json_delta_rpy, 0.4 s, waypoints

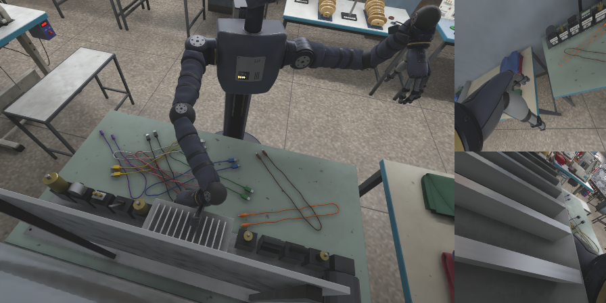R 668 -279 39, 14 -8 -99, -47 -89 0, 10, tips 17 29 106, 18 65 107, 7 43 74, -10 40 66, -22 39 59. L 354 497 376, 0 0 -100, -100 0 0, 96, tips 15 12 123, 21 -106 124, 4 -106 125, -13 -107 122, -28 -104 102. Base. Camera 954 -179 862, -57 8 -82, 6 100 5

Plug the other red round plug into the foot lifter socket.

{"right": {"position": {"x": -2.6, "y": 2.1, "z": 22.2}, "rotation": {"roll": 0.0, "pitch": 0.0, "yaw": 0.5}, "thumb": {"thumb_x": 0.3, "thumb_y": -0.5, "thumb_z": -0.1}, "index": {"index_x": -0.1, "index_y": 0.2, "index_z": -0.1}, "middle": {"middle_x": 0.0, "middle_y": 0.0, "middle_z": 0.1}, "ring": {"ring_x": 0.0, "ring_y": 0.0, "ring_z": -0.5}, "little": {"little_x": 0.4, "little_y": -0.1, "little_z": -0.2}}, "left": {"position": {"x": 0.0, "y": 0.1, "z": 0.0}}}
